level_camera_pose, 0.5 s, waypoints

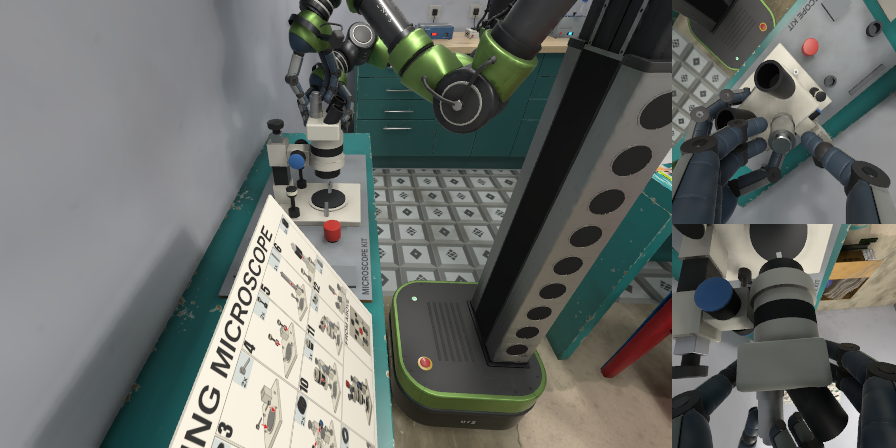R -29 266 725, -6 57 -82, 100 2 -6, 65, tips 0 -41 145, 12 41 146, -12 41 146. L -49 205 702, 0 100 0, -80 0 -60, 33, tips 0 26 146, 12 -25 147, -12 -24 146. Base. Camera 1279, -1 62 79, 100 2 0
R493567431494557418600502494065t500500500i500500500m500500500 L488551426500600500420500440033t500500500i500500500m500500500 B500500500

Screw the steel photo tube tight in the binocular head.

R493568431495557418600501494050t500534493i500473495m500473494 L488551426500600500420500440013t500488500i500512500m500512500
